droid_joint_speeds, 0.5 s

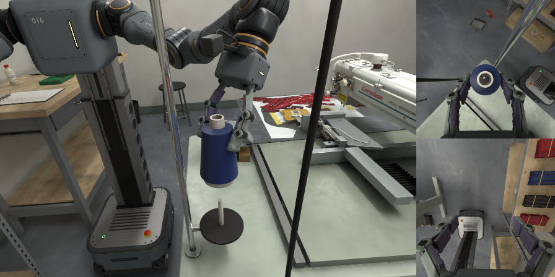R joints 55 0 60 0 -114 0, 642 -216 211, 0 0 -100, 0 -100 0, 106. L joints 61 42 45 52 -102 113, 627 495 297, 36 -39 -85, -72 -69 1, 59. Torso joints 733. Camera 993 475 498, -87 0 -49, 4 100 -7

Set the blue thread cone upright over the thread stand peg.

[0.00, 0.00, -0.01, 0.00, 0.01, 0.00, 0.00, 0.00, -0.01, -0.04, -0.02, 0.03, -0.02, 0.53, 0.000]
